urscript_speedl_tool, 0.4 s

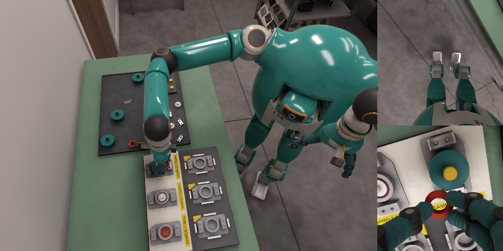R -81 791 342, 0 100 1, 6 -1 100, 13, tips 0 -16 145, 12 14 147, -12 15 146. L 356 609 279, 0 100 0, -87 0 49, 126, tips 0 75 145, 12 -74 147, -12 -74 147. Base. Camera 916, 0 85 53, 100 -1 0

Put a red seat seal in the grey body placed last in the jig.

speedl(in_tool([-0.167, -0.170, 0.021, 0.00, 0.02, 0.02]), a=5) # right
rq_move(255) # right
set_thumb([0.000, 0.000, 0.000]) # right
set_index([0.000, 0.000, 0.000]) # right
set_middle([0.000, 0.000, 0.000]) # right
speedl(in_tool([0.000, 0.000, 0.000, 0.00, 0.00, 0.00]), a=5) # left
rq_move(0) # left
set_thumb([0.000, 0.000, 0.000]) # left
set_index([0.000, 0.000, 0.000]) # left
set_middle([0.000, 0.000, 0.000]) # left
set_base([0.000, 0.000, 0.000])
